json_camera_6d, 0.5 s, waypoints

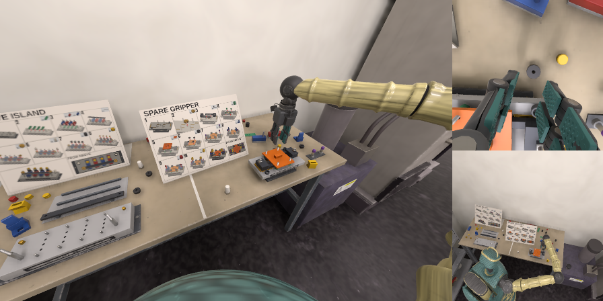R 251 -58 719, 0 78 62, 98 -11 14, 35. Base. Camera 502, 0 -78 -63
{"arm": {"position": [0.251, -0.058, 0.719], "rotation": [-0.174, -0.615, 0.769, 0.985, -0.108, 0.137], "gripper": 0.035}, "base": [0.000, 0.000, 0.000]}

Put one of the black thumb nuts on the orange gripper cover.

{"arm": {"position": [0.254, -0.066, 0.733], "rotation": [-0.372, -0.584, 0.721, 0.928, -0.232, 0.291], "gripper": 0.035}, "base": [0.000, 0.000, 0.000]}
